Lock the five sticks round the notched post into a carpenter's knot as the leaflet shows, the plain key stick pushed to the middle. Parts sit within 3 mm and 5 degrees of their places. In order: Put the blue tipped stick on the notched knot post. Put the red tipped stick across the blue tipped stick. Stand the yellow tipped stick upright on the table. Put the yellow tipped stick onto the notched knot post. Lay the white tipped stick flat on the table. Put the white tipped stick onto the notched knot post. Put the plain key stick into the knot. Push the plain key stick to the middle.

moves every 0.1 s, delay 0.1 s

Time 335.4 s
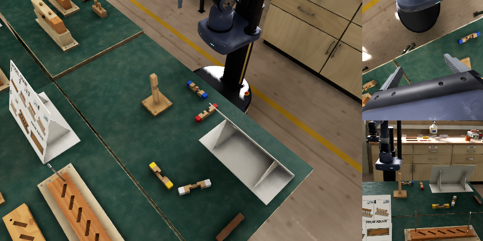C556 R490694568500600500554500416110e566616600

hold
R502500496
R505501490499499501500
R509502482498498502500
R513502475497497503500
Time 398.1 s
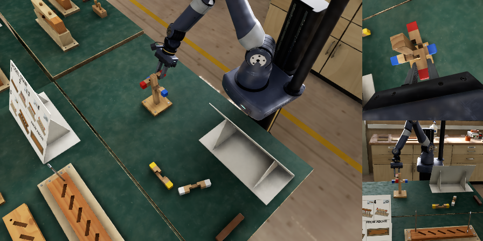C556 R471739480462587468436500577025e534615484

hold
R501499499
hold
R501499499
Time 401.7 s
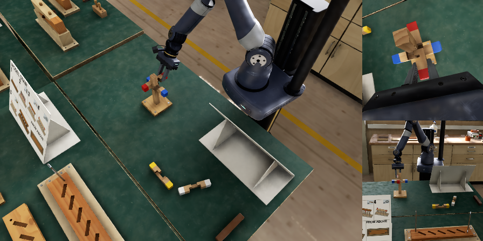C556 R473741477462587468435500576025e533615484

R500500500
R500500500
R500501500
hold
R501500500
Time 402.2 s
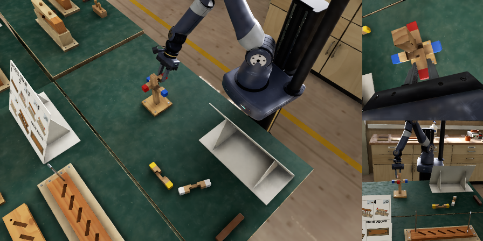C556 R473742477462587468435500576025e532616484

R501500500
hold
R500501500
hold
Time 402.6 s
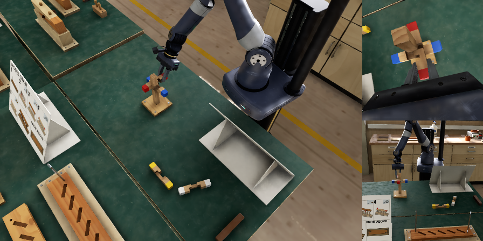C556 R473742477462587468435500576025e532616484

hold
R501500500
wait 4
R500501499
hold
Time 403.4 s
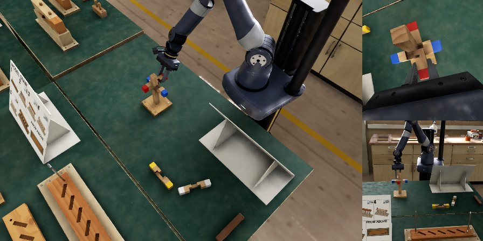C556 R473743477462587468435500576025e531616484

R500501500
hold
R501501500
hold
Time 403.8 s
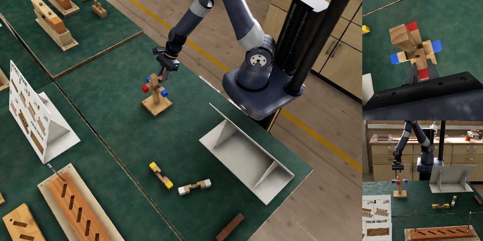C556 R473743477462587468435500576025e531617485

hold
hold
R500499500500500500523
hold
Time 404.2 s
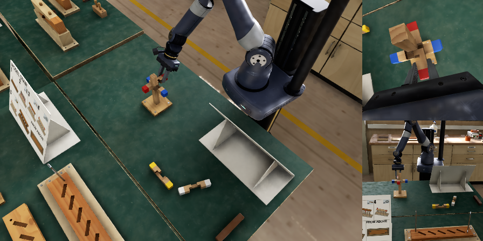C556 R473744477462587468435500576025e531617485

hold
hold
hold
R501500500
